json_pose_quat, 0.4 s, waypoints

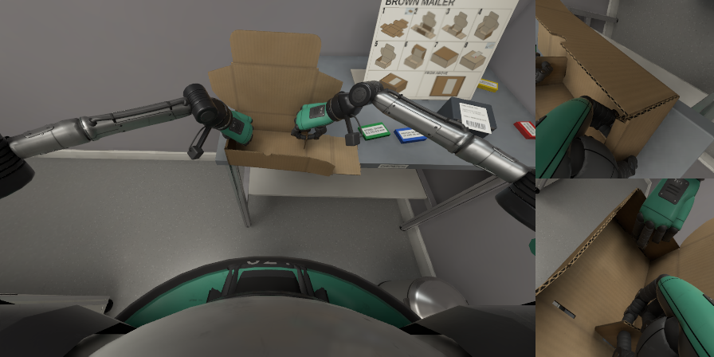R 508 -113 37, 22 -2 -97, 13 99 0, 0, tips 17 35 107, 20 49 107, 7 45 59, -10 43 56, -22 42 51. L 518 105 31, 58 27 -77, 11 91 41, 7, tips 14 -35 122, 22 -58 123, 5 -56 121, -10 -43 56, -22 -42 51. Base. Head 0 57. Camera 84 1 515, 50 0 -86, 0 -100 0
{"right": {"position": [0.508, -0.113, 0.037], "rotation": [0.113, 0.065, 0.991, -0.005], "gripper": 0.000, "thumb": [0.017, 0.035, 0.107], "index": [0.020, 0.049, 0.107], "middle": [0.007, 0.045, 0.059], "ring": [-0.010, 0.043, 0.056], "little": [-0.022, 0.042, 0.051]}, "left": {"position": [0.518, 0.105, 0.031], "rotation": [0.287, 0.116, 0.933, 0.183], "gripper": 0.007, "thumb": [0.014, -0.035, 0.122], "index": [0.022, -0.058, 0.123], "middle": [0.005, -0.056, 0.121], "ring": [-0.010, -0.043, 0.056], "little": [-0.022, -0.042, 0.051]}, "base": [0.000, 0.000, 0.000], "head": [0.001, 0.999]}

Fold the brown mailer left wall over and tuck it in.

{"right": {"position": [0.505, -0.115, 0.019], "rotation": [0.100, 0.064, 0.993, -0.003], "thumb": [0.020, 0.055, 0.094], "index": [0.024, 0.034, 0.094], "middle": [0.006, 0.045, 0.062]}, "left": {"position": [0.519, 0.105, 0.011], "rotation": [0.278, 0.115, 0.933, 0.196], "gripper": 0.000, "thumb": [0.017, -0.051, 0.117], "index": [0.022, -0.055, 0.123], "middle": [0.005, -0.054, 0.122], "ring": [-0.010, -0.044, 0.055], "little": [-0.021, -0.041, 0.052]}}
